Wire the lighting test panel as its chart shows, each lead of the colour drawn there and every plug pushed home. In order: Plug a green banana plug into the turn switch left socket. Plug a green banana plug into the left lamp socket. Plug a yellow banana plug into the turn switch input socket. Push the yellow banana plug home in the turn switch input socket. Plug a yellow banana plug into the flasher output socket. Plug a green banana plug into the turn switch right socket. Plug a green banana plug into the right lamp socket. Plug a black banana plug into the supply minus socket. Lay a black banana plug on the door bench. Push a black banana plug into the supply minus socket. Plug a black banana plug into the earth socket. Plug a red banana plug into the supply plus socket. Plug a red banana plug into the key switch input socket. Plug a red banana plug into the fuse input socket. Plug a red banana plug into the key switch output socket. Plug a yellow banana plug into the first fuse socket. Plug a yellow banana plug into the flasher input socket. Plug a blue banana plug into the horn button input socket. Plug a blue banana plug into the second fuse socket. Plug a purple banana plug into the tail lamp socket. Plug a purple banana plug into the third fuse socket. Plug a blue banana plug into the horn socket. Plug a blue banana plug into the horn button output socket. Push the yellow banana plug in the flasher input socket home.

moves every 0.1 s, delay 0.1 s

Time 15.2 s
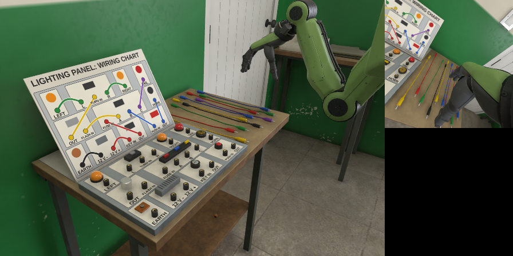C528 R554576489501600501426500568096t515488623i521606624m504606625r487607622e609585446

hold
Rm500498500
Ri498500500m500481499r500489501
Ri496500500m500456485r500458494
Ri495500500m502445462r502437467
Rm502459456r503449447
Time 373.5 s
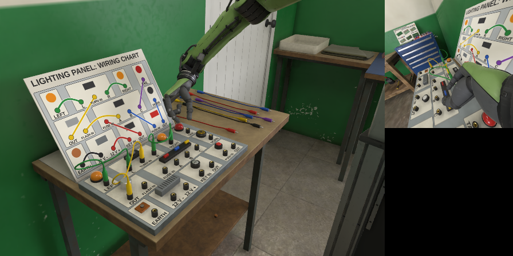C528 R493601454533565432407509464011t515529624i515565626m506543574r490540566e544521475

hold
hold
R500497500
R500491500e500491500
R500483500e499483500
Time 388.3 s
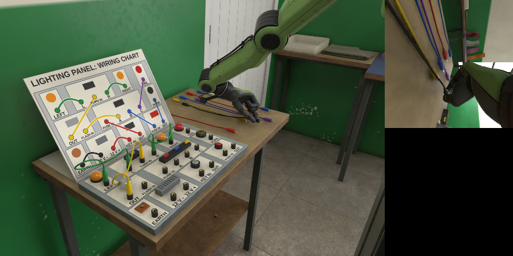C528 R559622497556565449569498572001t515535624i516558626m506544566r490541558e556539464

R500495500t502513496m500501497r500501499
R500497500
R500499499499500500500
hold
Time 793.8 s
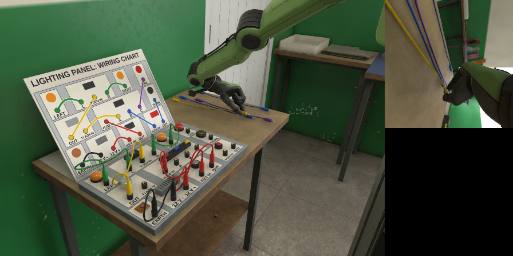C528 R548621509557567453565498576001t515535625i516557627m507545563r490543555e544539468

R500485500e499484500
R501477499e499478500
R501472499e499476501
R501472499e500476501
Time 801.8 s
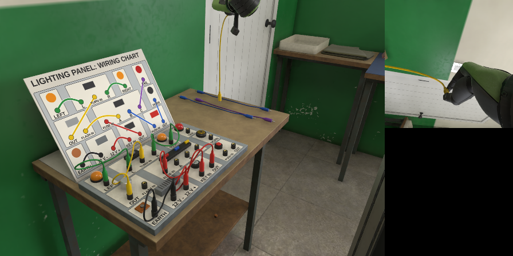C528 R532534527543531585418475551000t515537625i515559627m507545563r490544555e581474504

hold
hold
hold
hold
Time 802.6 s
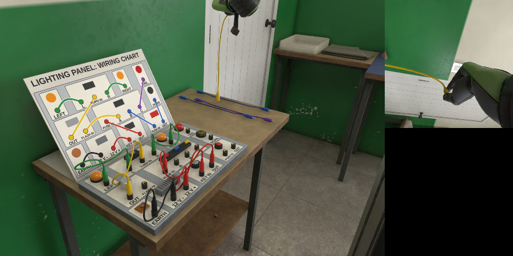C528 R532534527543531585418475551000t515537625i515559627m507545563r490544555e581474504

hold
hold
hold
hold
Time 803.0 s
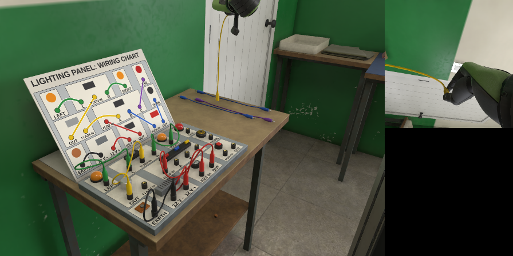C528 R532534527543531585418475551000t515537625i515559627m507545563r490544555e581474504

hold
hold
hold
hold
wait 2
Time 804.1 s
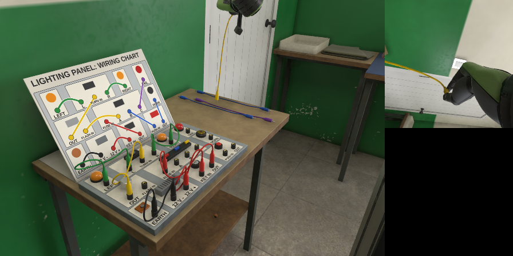C528 R539534531547531582420475555000t515537625i515559627m507545563r490544555e587474506

B500500477
hold
hold
R497499498
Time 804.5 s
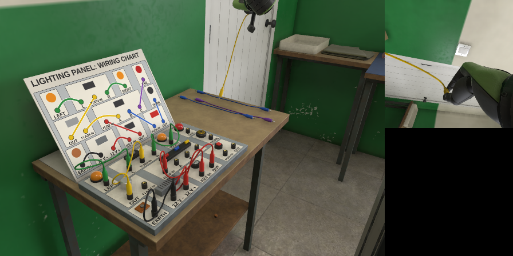C528 R552535538553532579425475561000t515537625i515559627m507545563r490544555e597474508

hold
Rt501516495
hold
hold
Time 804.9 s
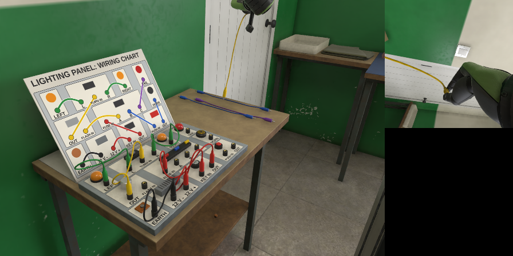C528 R551534537553531579424475561000t515537625i515559627m507545563r490544555e597474507

hold
hold
hold
hold
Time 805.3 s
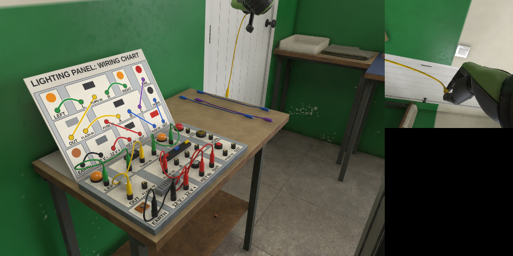C528 R551534537553531579424475561000t515537625i515558627m507545563r490544555e597474507

hold
hold
hold
hold
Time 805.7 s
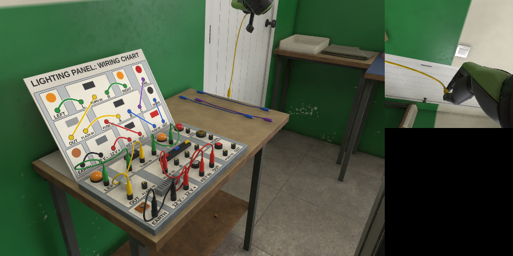C528 R551534537553531579424475561000t515537625i515558627m507545563r490544555e597474507

hold
hold
hold
hold
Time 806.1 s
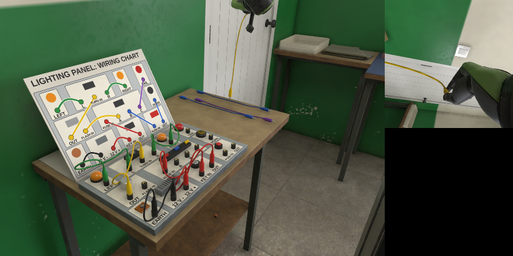C528 R551534537553531579424475561000t515537625i515558627m507545563r490544555e597474507

hold
hold
hold
hold
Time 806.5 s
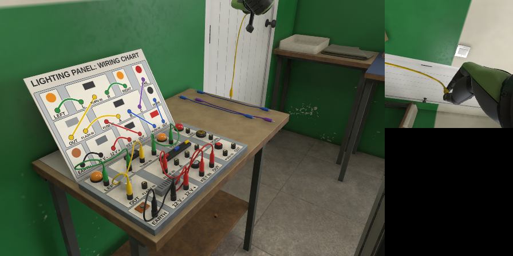C528 R551534537553531579424475561000t515537625i515558627m507545563r490544555e597474507

hold
hold
hold
hold
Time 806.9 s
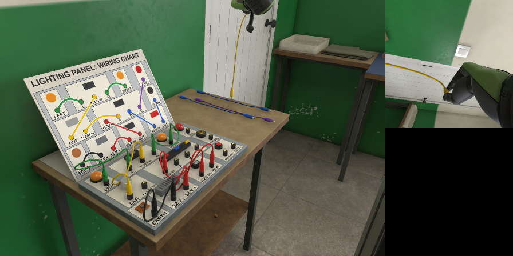C528 R551534537553531579424475561000t515537625i515558627m507545563r490544555e597474507

hold
hold
hold
hold
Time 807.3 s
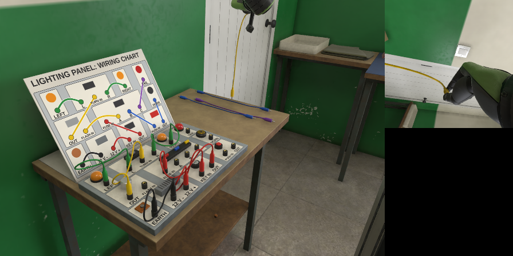C528 R551534537553531579424475561000t515537625i515558627m507545563r490544555e597474507

hold
hold
R497499497499499501500
R494497493499498501500
R488495488498495502500
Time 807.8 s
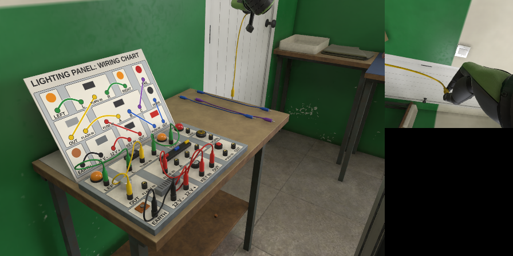C528 R550534537552532579424475560000t515537625i515558627m507545563r490544555e597474507

R482493483496493504500t503517494
R478492476494491505500
R477491472493490506500
R478493472492489507500
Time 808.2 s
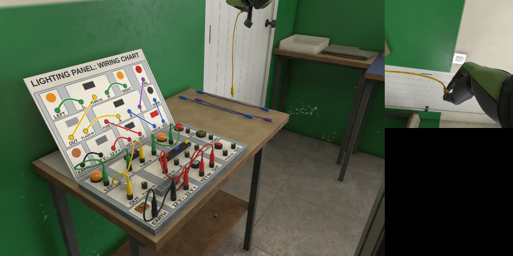C528 R543532529543539581420474554000t515537625i515559627m507545563r490544555e595472508

R478496472491489507500
R478499472490488507500
R479502472489488507500
R479503473488489507500
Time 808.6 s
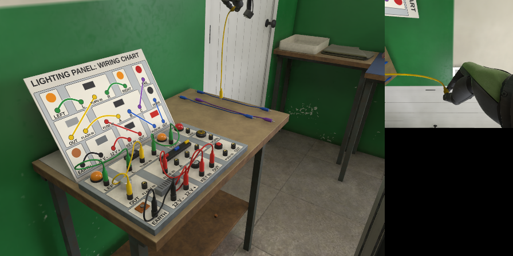C528 R532530517525553581415472544000t515537625i515559627m507545563r490544555e593470508

R479504473487489507500
R480505473487489507500t502518493i503480493
R480505474487489507500t502521492i504477492
R479504475487489507500t503523491i505474490
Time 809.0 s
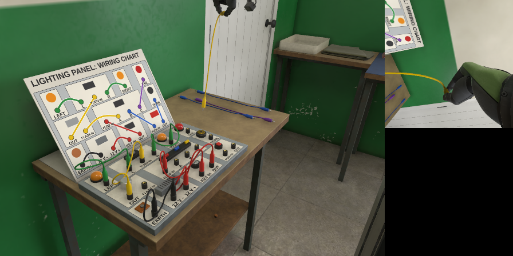C528 R523532505506569573411471535000t515537625i515559627m507545563r490544555e594471508

R479504476487489507500t503520492i504477491
R480504476487490507500t503523491i505475490e503505500
R480505476487491506500t503526489i504472488e511521498
R482504477486491506500t505528487i503470486
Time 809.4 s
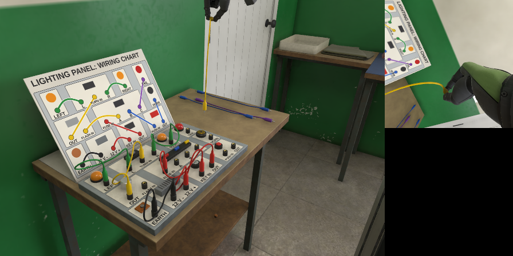C528 R513534493488581558409467527000t514537625i519558627m507545563r490544555e594472507

R483503477486491506500t506531485i506468485
R484503477485490505500
R484505476484491504500t506530486e493487501
R486505478484491504500i506467485
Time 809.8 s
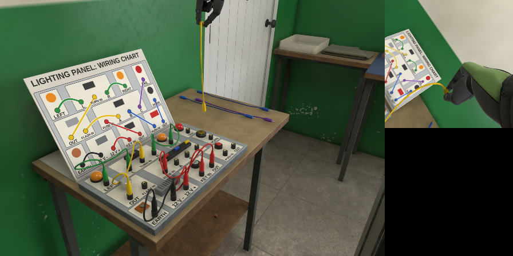C528 R506536482475589538409465522000t514538624i516558627m507545563r490544555e595474507

R487507479483491503500t506527488i505470487
R488506481483491502500t506524490i504474489
R491507483483492501500t506526488i505471487
R492507483483492501500t506529486i506468485
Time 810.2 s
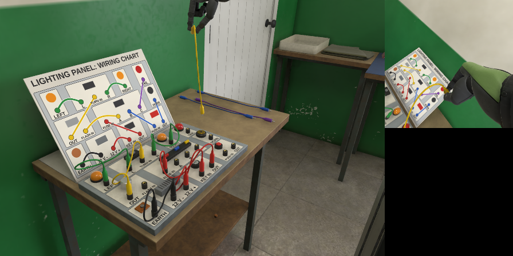C528 R500538472467594512408466518000t514538624i516558627m507545563r490544555e593470508

R494506484483492500500t506531486i506467485
R497506484483492499500t505523491i504475490
R500506486483492498500t505525490i505473489
R503506487483492496500t504518493i503480493
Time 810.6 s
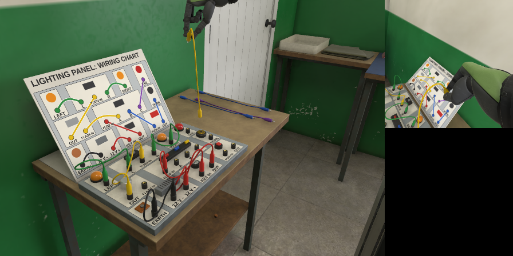C528 R498541464467593484406470515000t515538624i515558627m507545563r490544555e593470508

R506506488484492495500t503516494i503483494
R508506490485492494500
R511506491485492492500i503482494
R513506492485492491500
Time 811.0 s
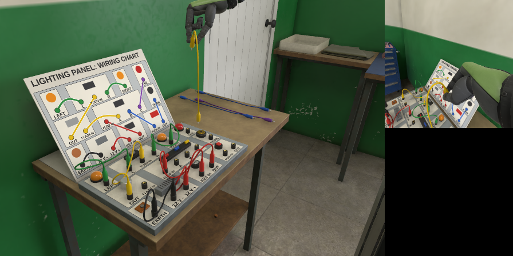C528 R501543458477588459403479510000t516537625i515558627m507545563r490544555e592469508

R515505493486493490500
R515504495489494490500
R513502496491495491500
R510501497493496493500
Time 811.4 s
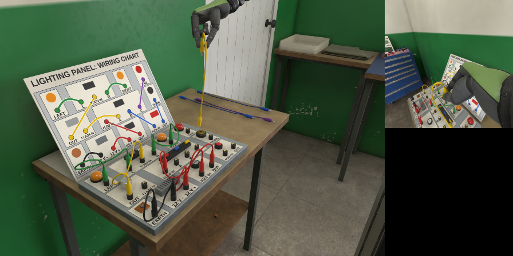C528 R507545455494580440400495503000t516537624i515559627m507545563r490544555e590466507

R508501498495497495500
R506501499496498496500
R504500499
hold
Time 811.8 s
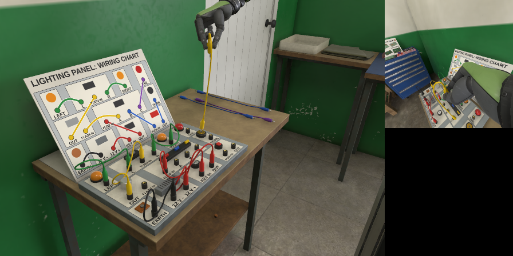C528 R511545453503574433400503498000t516537624i515559627m507545563r490544555e588464507

hold
Rt501516494
hold
hold
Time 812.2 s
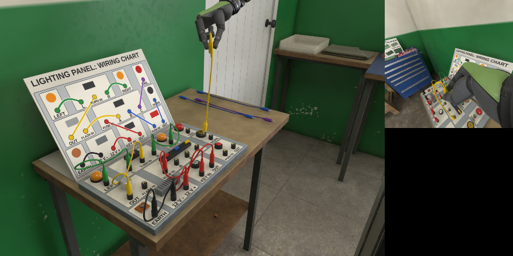C528 R512545453504574433400504498000t516537624i515559627m507545563r490544555e588464507

hold
hold
hold
hold
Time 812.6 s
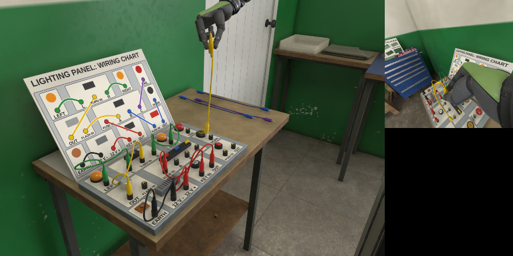C528 R512545453504574433400504498000t516537624i515559627m507545563r490544555e588464507

hold
hold
hold
hold
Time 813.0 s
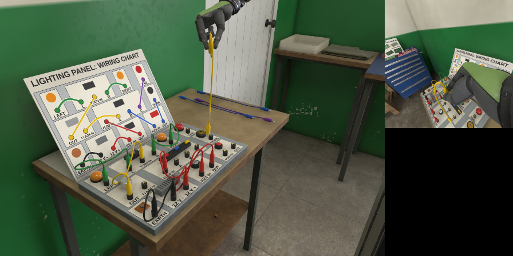C528 R512545453504574433400504498000t516537624i515559627m507545563r490544555e588464507

hold
hold
hold
hold
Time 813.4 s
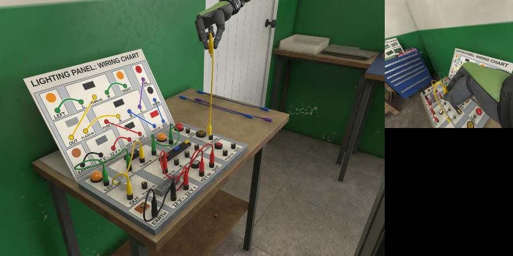C528 R512545453504574433400504498000t516537624i515559627m507545563r490544555e588464507

hold
hold
Rt500516495i503481494
hold
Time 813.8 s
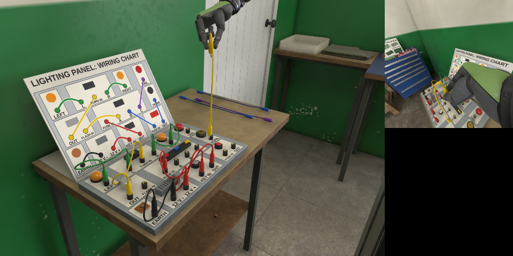C528 R512545453504574433400504498000t516537624i515559627m507545563r490544555e588464507

hold
hold
hold
hold
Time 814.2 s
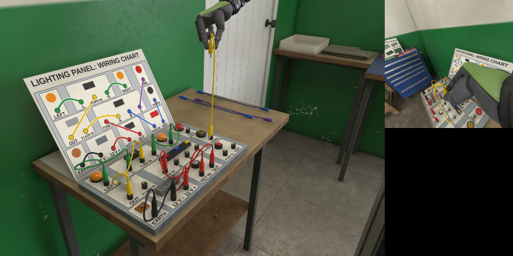C528 R512545453504574433400504498000t514537625i515558627m507545563r490544555e588464507

hold
hold
hold
hold
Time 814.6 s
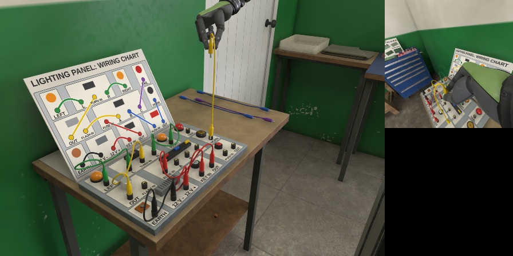C528 R512545453504574433400504498000t514537625i515558627m507545563r490544555e588464507

hold
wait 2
Rt503517494i503482494
hold
hold
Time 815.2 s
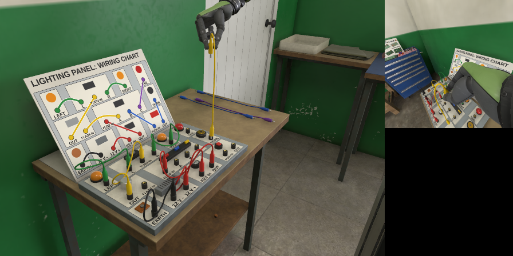C528 R512545453504574433400504498000t514537625i516558627m507545563r490544555e588464507

R501501500499501500500
R502503499499502500500
R503505500499504500500
R504507500498506500500
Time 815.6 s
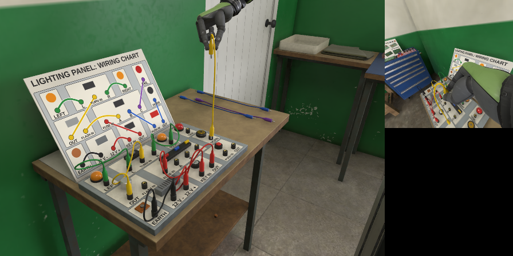C528 R512546453503573432400503500000t515537625i516558627m507545563r490544555e589465507

R504509500498507501500
R505509499498507501500
R505508499498506501500
R505508499498506500500
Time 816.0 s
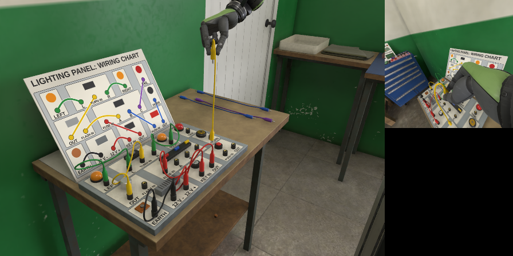C528 R514550453495571430401503510000t515537625i516558627m507545563r490544555e595472508

R504508498498507500500
R504508498497507500500
R505508498497507500500
R505508498498506500500
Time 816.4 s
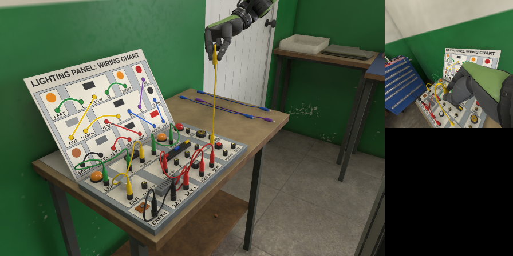C528 R515553453488568428402503520000t515537625i516558627m507545563r490544555e601478507

R505508498498506500500
R504508498498507500500
R501507496498509502500
R495506493499513505500
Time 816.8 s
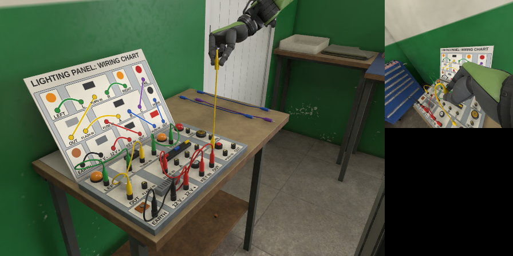C528 R516556452480566428404503529000t515537625i516558627m507545563r490544555e607485505

R491505491500516507500
R490506489500517507500
R489507487499517505500
R488509486499517503500
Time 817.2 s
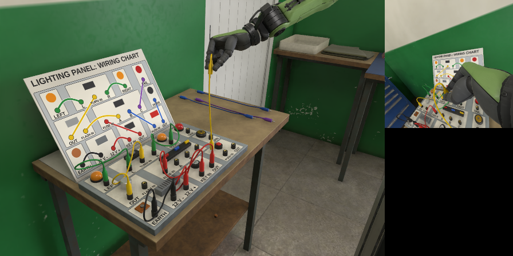C528 R512559449458563434414495551000t515537625i516558627m507545563r490544555e618504496

R486512485499517501500
R485515484499515499500
R485517483500512497500
R485519484500509496500
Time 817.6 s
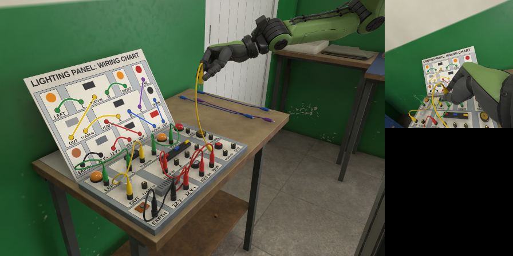C528 R505564444444561445428496569000t515537625i516558627m507545563r490544555e624528474

R485520484500506496500
R485519484500504496500i503483494
R486520483501502497500
R487522483501500497500
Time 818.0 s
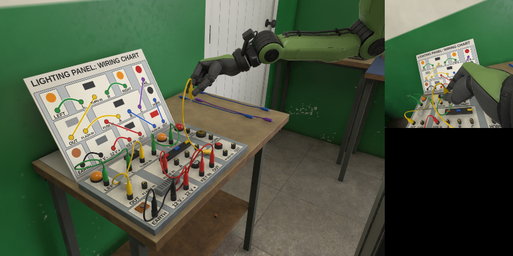C528 R499573437443565450434500575000t515537625i516558627m507545563r490544555e620541455

R489522484
R490522486500499499500
R492524487
R494527487500499499500
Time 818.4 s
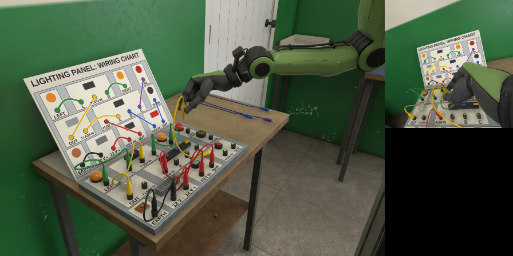C528 R494583431445567450433501574000t515537625i516558627m507545563r490544555e614546442

R495528488500499499500
R496528491
R497526494
R498525497500500499500
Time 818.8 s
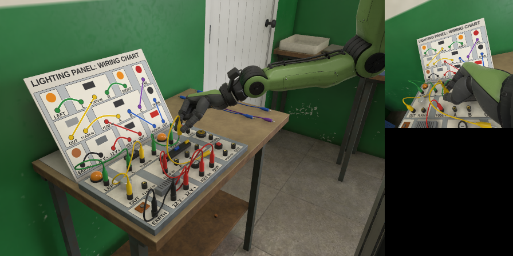C528 R492595426446567449432502573000t515537625i516558627m507545563r490544555e609548435

R496520501
R495515503
R495510504501500500500
R496506503
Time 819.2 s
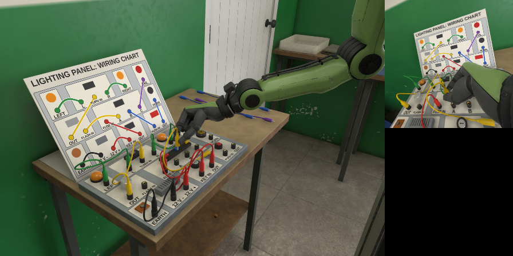C528 R490603426446567449432502573000t515537625i516558627m507545563r490544555e605549433

hold
R499500501
hold
hold
hold
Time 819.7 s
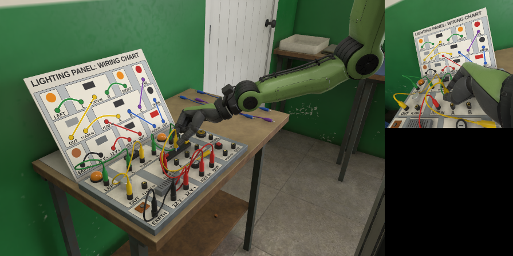C528 R489604427446568449432501573000t515537625i516558627m507545563r490544555e604549434

R500502500500500501500
R500504500
R500507499
R500510499
R500511500
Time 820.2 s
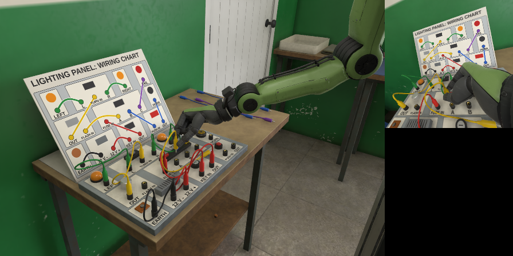C528 R489605427446567449432501573000t515537625i516558627m507545563r490544555e603549433

R500510501
R500508500
R500505500t501515495i503480493
hold
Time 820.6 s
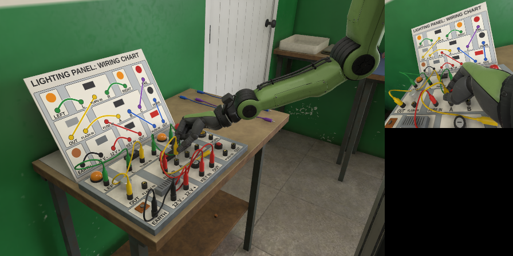C528 R489610427446567449432501573000t515537625i516558627m507545563r490544555e601549433

hold
R500500500
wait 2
R500501500501500500500
hold
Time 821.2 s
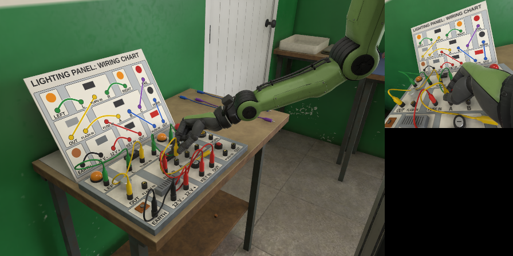C528 R489610427446567449432501573000t515537625i516558627m507545563r490544555e601549433

R500502499501500499500
R500504499
R500504500500500500500
R500504500
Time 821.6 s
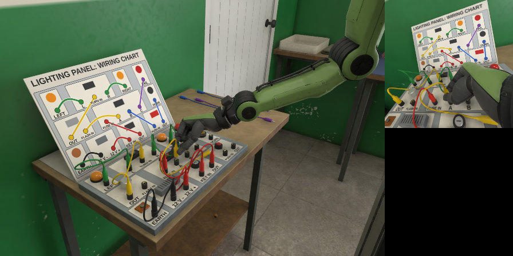C528 R489611427447568450432501573000t515537625i516558627m507545563r490544555e600549433

R500503500
R501503500t502517494i504479492
R501503500t502520493i504476491
Rt502522491i504473489
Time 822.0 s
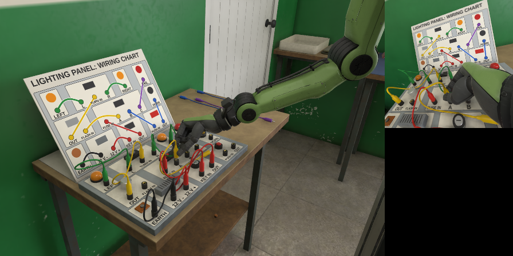C528 R489612427446568450432500573000t515537625i516558627m507545563r490544555e599549432

Rt502525489i502471487
Rt502528488i503468485
Rt503531486i505466483
R500502501
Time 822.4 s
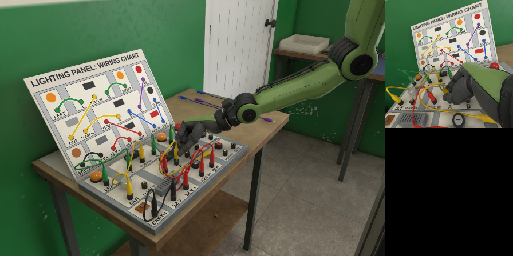C528 R489612427446568450432500573000t515537625i517557627m507545563r490544555e599549432

R500503501
R501505501
R501506501
R501506500
